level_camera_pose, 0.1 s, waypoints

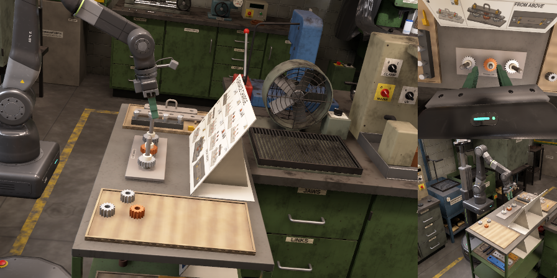R -101 569 1429, 25 97 5, 20 0 -98, 42. Base. Camera 737, 5 41 91, 99 -13 0
R475642607525597505520500402042 B500500500

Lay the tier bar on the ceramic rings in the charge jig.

R478644630516599502513500401042 B501499499
